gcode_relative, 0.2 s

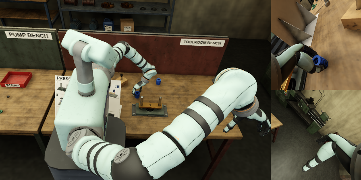R 507 -240 616, 0 0 -100, 100 0 0, 81, tips 13 -10 103, 18 89 104, 3 90 105. L 231 524 37, 0 0 -100, 82 57 0, 32, tips 13 -17 104, 18 -60 105, 3 -61 105. Base. Camera 176 -603 1083, 3 74 -67, 100 0 4

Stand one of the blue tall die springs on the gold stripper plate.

T2 G91 G1 X0.3 Y-0.3 Z6.0 A-0.3 B-0.4 C-0.5 S16.5
